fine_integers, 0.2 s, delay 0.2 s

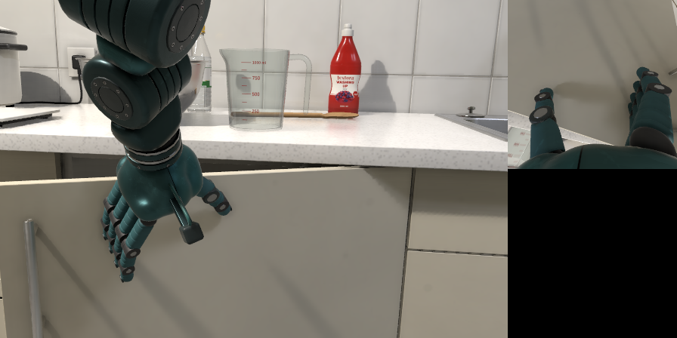R 536 -282 816, 7 -60 -80, 82 49 -30, 126, tips 0 -76 145, 35 74 147, 12 74 147, -12 74 147, -35 74 146. Camera 360 285 1021, 12 -97 -21, -99 -12 2
53618,-28246,81584,12091,23925,-7509,12610,0,-7574,14459,3455,7366,14673,1151,7366,14673,-1151,7367,14672,-3455,7432,14646

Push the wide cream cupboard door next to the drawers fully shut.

56609,-35598,81089,13504,22061,-8710,12610,0,-7570,14461,3454,7360,14675,1151,7360,14675,-1152,7360,14675,-3455,7360,14675
